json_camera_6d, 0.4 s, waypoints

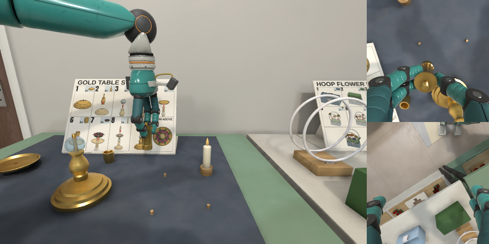R 422 -27 12, 0 96 27, -85 -14 50, 126, tips 0 -75 146, 12 74 147, -12 74 147. L -94 20 441, 0 96 26, -20 26 -94, 15, tips 0 16 144, 12 -16 146, -12 -17 146. Base. Camera 290, 0 -96 -26
{"right": {"position": [0.422, -0.027, 0.012], "rotation": [-0.521, 0.227, -0.823, -0.854, -0.140, 0.502], "gripper": 0.126, "thumb": [0.000, -0.075, 0.146], "index": [0.012, 0.074, 0.147], "middle": [-0.012, 0.074, 0.147]}, "left": {"position": [-0.094, 0.020, 0.441], "rotation": [0.979, 0.053, -0.196, -0.203, 0.258, -0.944], "gripper": 0.015, "thumb": [0.000, 0.016, 0.144], "index": [0.012, -0.016, 0.146], "middle": [-0.012, -0.017, 0.146]}, "base": [0.000, 0.000, 0.000]}

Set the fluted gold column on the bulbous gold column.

{"right": {"position": [0.422, -0.027, 0.012], "rotation": [-0.521, 0.227, -0.823, -0.854, -0.139, 0.502], "gripper": 0.126, "thumb": [0.000, -0.075, 0.146], "index": [0.012, 0.074, 0.147], "middle": [-0.012, 0.074, 0.147]}, "left": {"position": [-0.155, -0.008, 0.405], "rotation": [0.827, -0.151, 0.542, 0.563, 0.218, -0.797], "gripper": 0.000, "thumb": [0.000, -0.004, 0.135], "index": [0.012, 0.000, 0.140], "middle": [-0.012, 0.000, 0.139]}, "base": [0.000, 0.000, 0.000]}
